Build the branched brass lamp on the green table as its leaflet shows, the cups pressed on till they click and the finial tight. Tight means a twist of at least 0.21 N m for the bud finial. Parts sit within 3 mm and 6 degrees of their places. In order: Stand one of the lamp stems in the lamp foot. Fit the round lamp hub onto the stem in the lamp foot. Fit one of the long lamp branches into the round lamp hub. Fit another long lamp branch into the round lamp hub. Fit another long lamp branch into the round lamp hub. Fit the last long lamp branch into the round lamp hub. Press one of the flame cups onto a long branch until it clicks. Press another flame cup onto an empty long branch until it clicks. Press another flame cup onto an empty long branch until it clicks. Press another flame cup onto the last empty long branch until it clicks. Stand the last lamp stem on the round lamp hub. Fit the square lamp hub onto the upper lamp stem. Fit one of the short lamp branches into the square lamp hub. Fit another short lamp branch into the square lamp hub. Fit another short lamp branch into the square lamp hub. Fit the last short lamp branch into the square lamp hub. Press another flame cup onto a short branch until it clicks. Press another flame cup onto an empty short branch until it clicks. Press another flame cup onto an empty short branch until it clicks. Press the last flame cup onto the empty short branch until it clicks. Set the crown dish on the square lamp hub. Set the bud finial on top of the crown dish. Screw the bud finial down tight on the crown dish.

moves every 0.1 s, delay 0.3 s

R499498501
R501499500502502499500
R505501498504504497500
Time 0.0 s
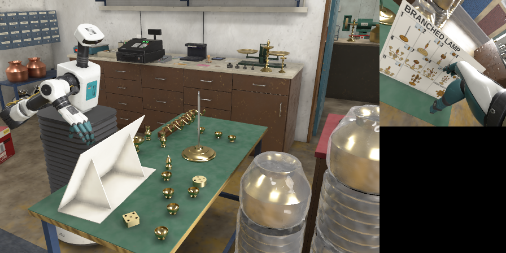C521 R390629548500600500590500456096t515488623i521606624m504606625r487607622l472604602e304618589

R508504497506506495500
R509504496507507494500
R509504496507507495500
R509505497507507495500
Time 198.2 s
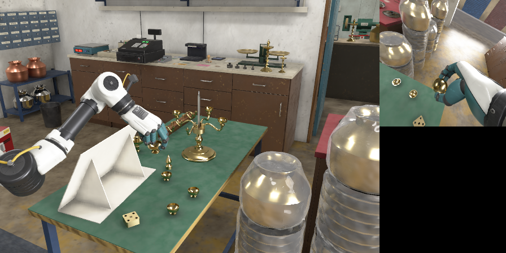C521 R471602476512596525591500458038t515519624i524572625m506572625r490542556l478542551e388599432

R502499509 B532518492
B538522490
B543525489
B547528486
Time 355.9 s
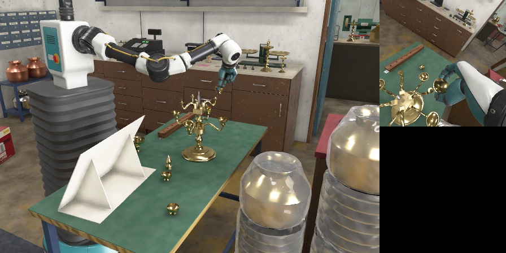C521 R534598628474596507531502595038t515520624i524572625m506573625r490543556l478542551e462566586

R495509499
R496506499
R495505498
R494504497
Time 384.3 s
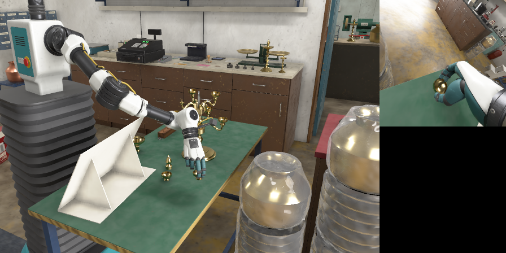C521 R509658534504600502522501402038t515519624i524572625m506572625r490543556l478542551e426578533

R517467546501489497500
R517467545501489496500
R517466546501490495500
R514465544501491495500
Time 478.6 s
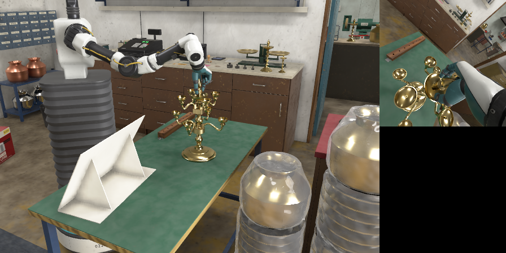C521 R510599619500600500536500593042t515518624i524575625m507576625r490540566l479539559e432571620

Ri500495500m500496500
Rt500503500i500495500m500496500
Rt500503500i500494500m500496500
Rt500504500i500499500m500496500
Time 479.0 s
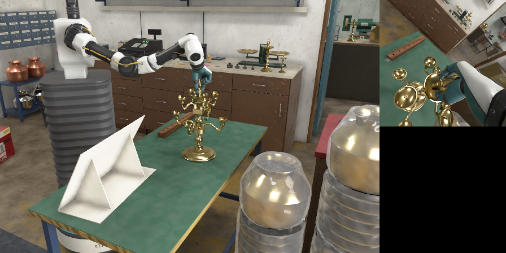C521 R510599619500600500536500593032t515523624i524569626m507571625r490540566l479539559e432571620

Rm500496500
Rt500501500m500496500
Rt500502500i499496500m500499500
Rt500506499i499493499m500498499r500500498l500500499
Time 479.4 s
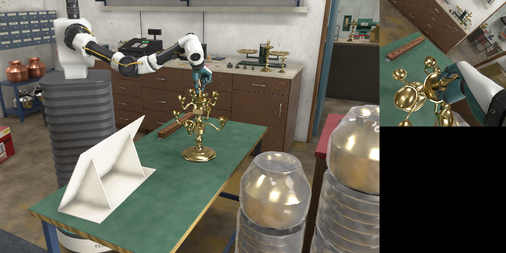C521 R510599619500600500536500593025t515526624i524566626m507566625r490540566l479539559e432571620

Rt500508498i499493498m500497498r500500497l501500497
hold
R498498500500505500500t500509498i499493498m499495499r500500497
R498498500500514500500r500500497l501500497
R498498500500525500500t501509498
R498498500500536500500t501510498i499492498m500494498r500500497
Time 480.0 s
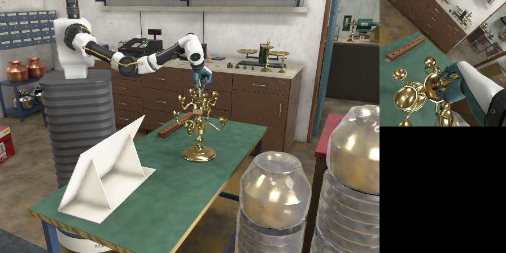C521 R510599619500600500537500593023t515528624i524565626m507566625r490540563l479539557e432571620

R498498500499543500500t502511497r500501497l500500498
R498498500499548500500t502512497i499491498m500493497
R499498500500550500500r500501498l500501498
R499498501500551500500t501511497r500501498
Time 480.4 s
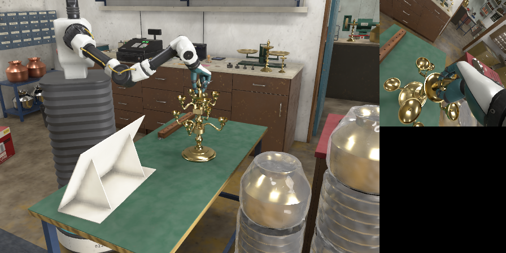C521 R510599619500600500571500570022t515528624i524565626m506566625r490540560l480539554e424580615

R499498501499552500500l500501499
R499499500499552500500
R498498500499551500500m500494498r499501499l500501499
R498498500499551500500
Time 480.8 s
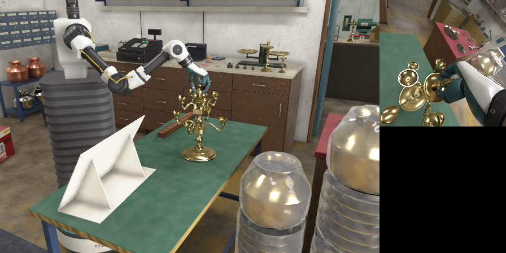C521 R510599619499600501600501504022t515528624i525564626m506565625r490541557l479540552e418591618

R498498500499552500500t501511498i498494498m500495499r499501499
R498498500499552501500t501512497i498493498r500501499l500501500
R498498500499549501500t501511497i498494498
R498498500498547501500t501509498i499495499m500497499
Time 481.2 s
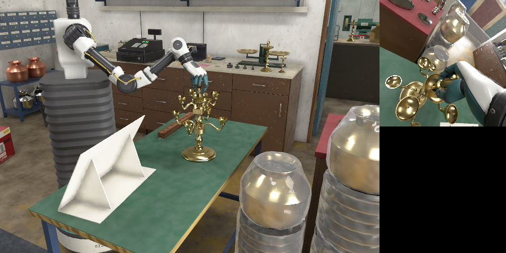C521 R510599620500600502568501427022t515527624i525564626m507565625r490542556l479541551e425594641

R498498500499540500500
R498498500499532500500t501510498
R497498500499520500500
R497498500500509500500
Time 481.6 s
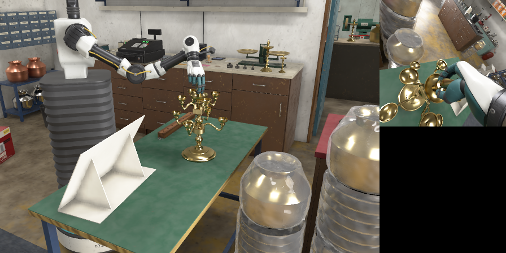C521 R510599620499600501513501401022t515527624i524564626m507565625r490543556l478542551e432585650

hold
Rt501512497i499494498m499496498
R498498500t501513497m499495498
Ri498493498
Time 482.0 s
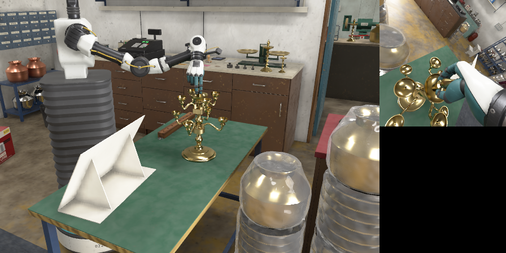C521 R510599619500600500488500401022t515527624i524563626m507565625r490543556l478542551e437577653

Rt501514496i498494498
Rt501507498i499497499m500498499
Rt500499500i501500500m501500500
Rt500498500i501502500m500502500
Rt500496500i500504500m500504500
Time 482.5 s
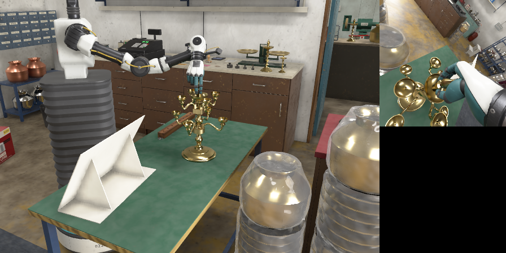C521 R510599619500600500488500401022t515527624i524564626m506564625r490543556l478542551e437577653

Rt500491500i500513500m500511500r500499502l500499501
Rt499489500i499512500r500497503l501497503
Rt499494500i499508500r500498506l500499504
Rt500499500r500499504l500499503
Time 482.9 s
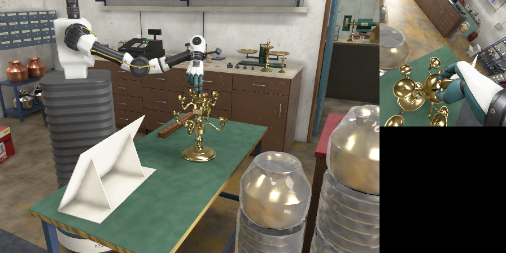C521 R509599619500600500488500401029t516523624i525566626m506567625r490543556l478542551e437577653

Rt500502500l500501504
Rr500501504l501499504
Rl501499504
hold
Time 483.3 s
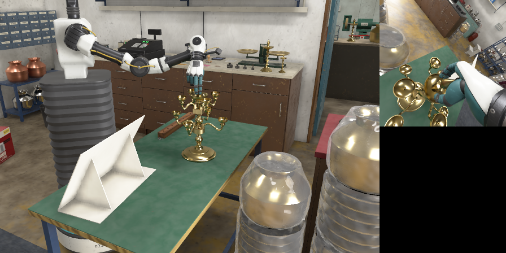C521 R510599619500600500488500401045t515516625i524577626m506576625r490540561l478540555e437577653

R499498501500495500500r500500502
R499498501500486500500r500499501
R498499500500474500500r500499501
R498499500500464499500
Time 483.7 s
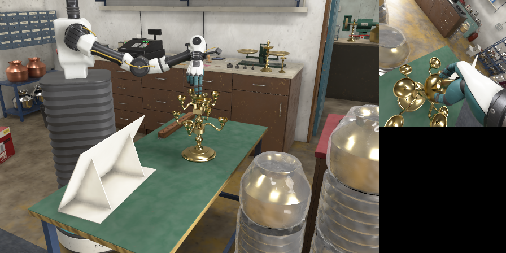C521 R510599619500600500489500401044t515517625i524577626m506576625r490541565l479539559e437577653

R498498501500456499500
R498498501500452500500
R498498501500450500500
R499498500500449500500
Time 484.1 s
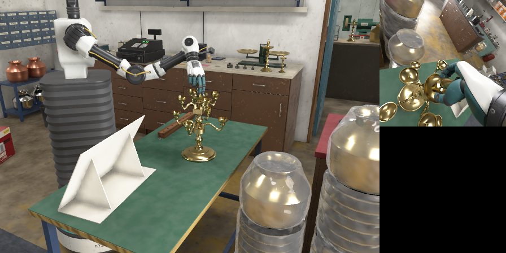C521 R510600619500600501532501405044t515517625i524577626m506576625r490540566l479539559e432586650

R499498501500448500500
R499498501501448500500
R499498501501449500500
R499497501501449500500
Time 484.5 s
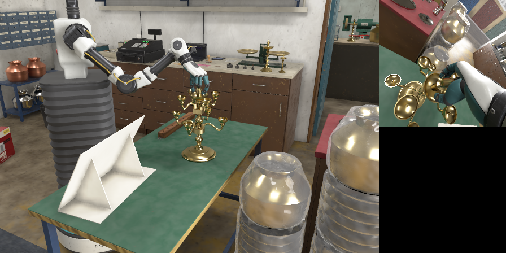C521 R510599619499600499588500452044t515517625i524577626m506576625r490540566l479539559e423595637

R499498501502449500500
R499497500502449500500
R499497500502452500500
R499497501501455500500
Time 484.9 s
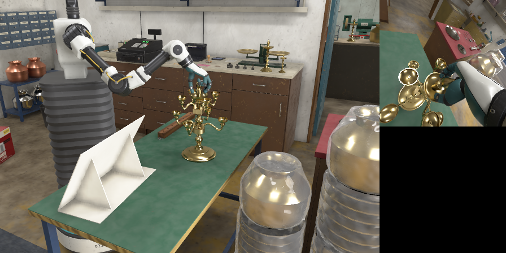C521 R510600619499600499597501526044t515517625i524577626m506576625r490540566l479539559e418592619

R499498501501461499500
R498498501501469499500
R497497501500479500500
hold
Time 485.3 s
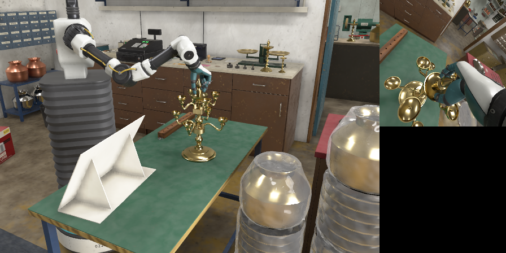C521 R510599619500600500558501581044t515517625i524577626m506576625r490540566l479539559e425580616

R498498501
R498498500500500500500
hold
hold
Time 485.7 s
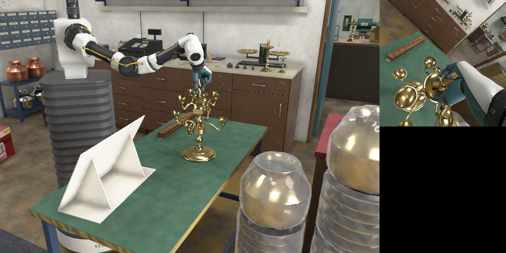C521 R510599619500600500536500593044t515517625i524577626m506576625r490540566l479539559e432571620

Rt500505500i500494500m500495500
hold
Rt500505500i500494500
Rt500505500i500493500m500495500
Rt500504500i500494500
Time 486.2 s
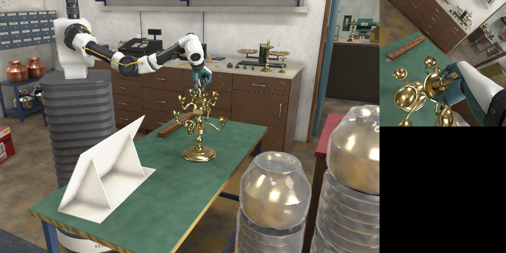C521 R510599619500600500536500593043t515518625i524576626m506575625r490540566l479539559e432571621

Rt500505500i500493500m500495501
Rt500505500i500499499m500495500
Rt500505500m500498500
Rt500502500m500500499
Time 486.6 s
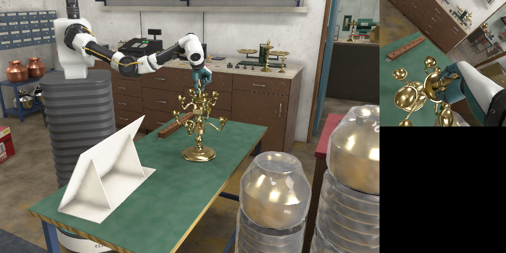C521 R510599619500600500536500593029t515524625i524568626m506569625r490540566l479539559e432571621

Rt500504499i499493499m500497499
Rt500508498i499490499m500493498r500500497l500500498
Rl501500497
Rt500509498r500500497
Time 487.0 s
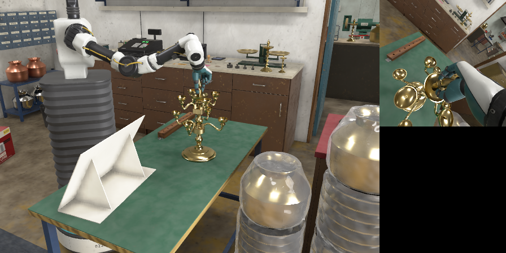C521 R510599619500600500536500593025t515528625i524568625m506568626r490540566l479539559e432571621

Rt501510497m500494498r500500497l501501497
Rt501512497i498492498m500493498r500500497
Rl500500498
R498498500500505500500t501511497r500500497l500500498
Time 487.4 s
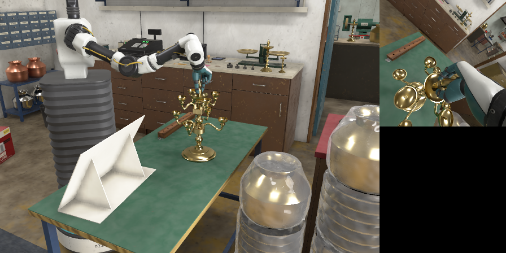C521 R510599619500600500536500593022t515528625i525565626m506566626r490540563l479539557e432571621

R498499500500515500500l500500498
R498499500499526500500
R498498500499536500500r500501498l500501498
R498499500500543500500
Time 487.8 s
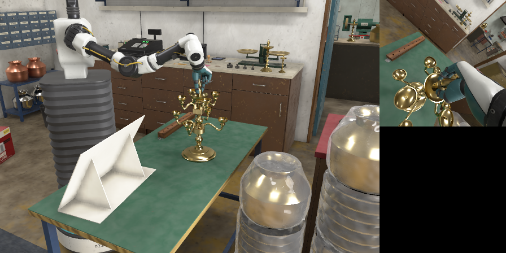C521 R510599619499600501541500591022t515529624i524565626m507566626r490540560l479539554e430574619

R498499500500547500500
R498499500500550500500m499493497r499501499l500501499
R499499500499551500500
R499499500499552500500
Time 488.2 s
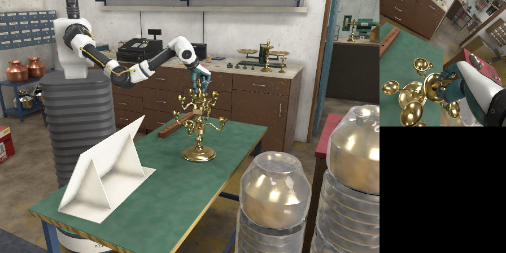C521 R510599619499600500582500557022t515529624i524565626m507566626r490541557l479540552e419586614

R498499500499553500500m500494498r500502499l500501500
R498499500499552500500
R499499500499551500500
R498499500499551501500
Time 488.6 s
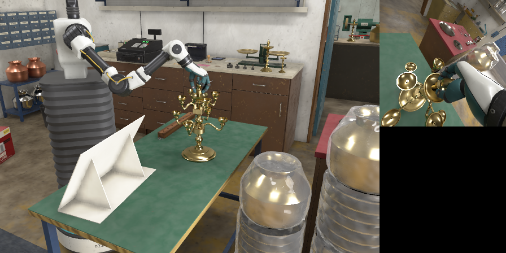C521 R510599619500600501600501495022t516528624i524565626m506565625r490541557l478541551e418593622

R498499500499552501500m500497499
R498499500499550501500
R498498500499548501500
R498498500499540501500
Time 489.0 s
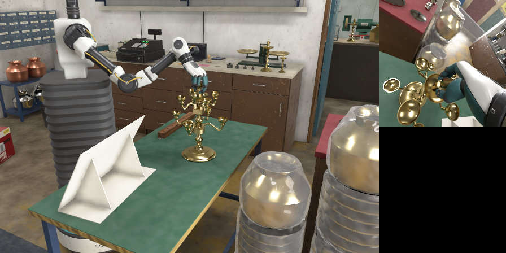C521 R510599619500600501569501427022t516528624i524565626m506564625r490543556l478542551e425594641

R498498500499532500500
R498498500499521500500
hold
hold
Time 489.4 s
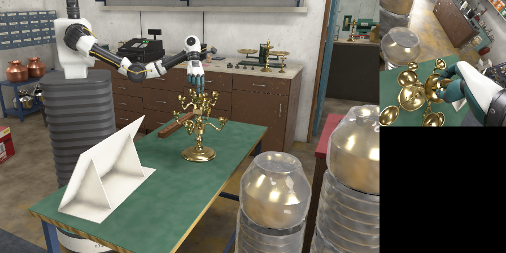C521 R510599619500600501507501400022t515527624i524564626m506564625r490543556l478542551e434582652

hold
Rt500506499i499496499m500499500
Rt499500500i500499500m500499500
Rt500498500i500502500m500502500
Rt500496500i500504500m500505500
Rt500491499i500513499m500512500r500499502l500499501
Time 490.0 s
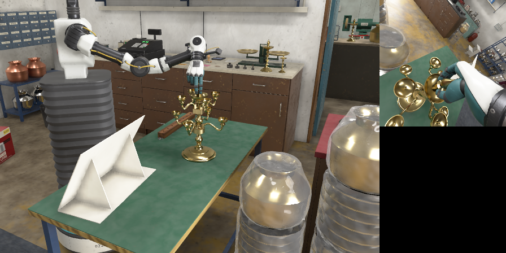C521 R510599619500600500488500401022t515527625i524564626m506564625r490543556l478542551e437577654

Rt500489499r500500504l501498505
Rt500494500i500508500r500499505l500499503
Rt500499500i499502500r500499503l501498505
Rr500497504l500499504
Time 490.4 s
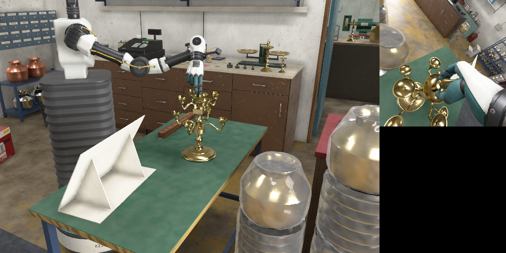C521 R509599619500600500489500401032t515522625i524569626m506569625r490543556l478542551e437577653

Ri500499500r500499504
Rr500499504
Rl501500501
R498498501500495500500r500500502l501500501
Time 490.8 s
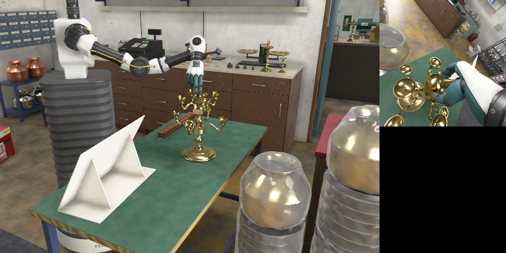C521 R510599619500600500489500401045t515517624i524577626m506576625r490541561l478539557e437577653

R498498501500486500500
R498499501500475500500
R499498500500464500500
R499498500501456500500
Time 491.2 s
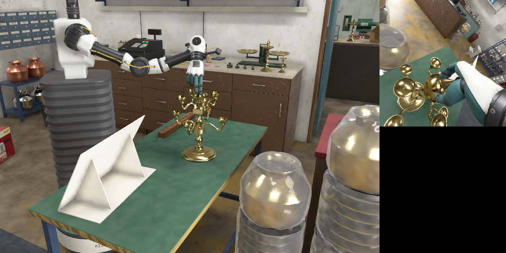C521 R510599619499600500495500400044t515517624i524577626m506576625r490540566l479539559e435580653

R498498501501452499500
R498498501500449499500
R499498501500449500500
R499498501500449500500
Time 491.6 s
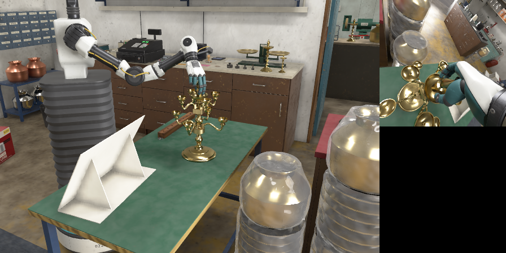C521 R510599619499600501548501412044t515517624i524576626m506576625r490540566l479539559e427592645

R499498501501449500500
R499498501501449500500
R499498501501449500500
R498498501501448500500
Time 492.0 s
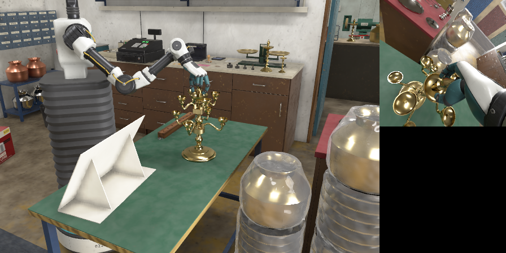C521 R510600619499600499592500460044t515517624i524576626m506576625r490540566l479539559e421596632

R498497500502449500500
R499497500502452500500
R499497500502455500500
R499497501501461500500
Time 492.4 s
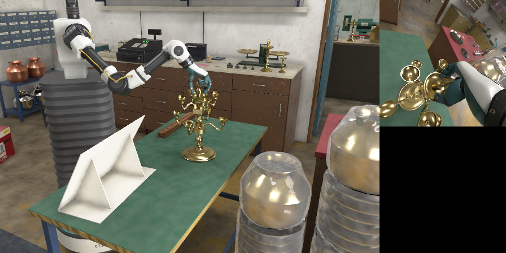C521 R509600619499600499594501535044t515517624i524576626m506576625r490540566l479539559e418589616

R499498502501469499500
R498498502500480500500
R497497501500490500500
hold
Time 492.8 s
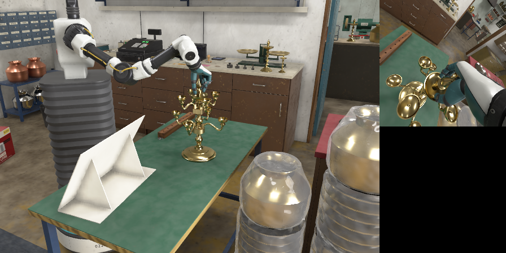C521 R510599619500600500548500588044t515517624i524576626m506576625r490540566l479539559e430574619

R498498500
hold
hold
Rt500505500i500494500m500495500
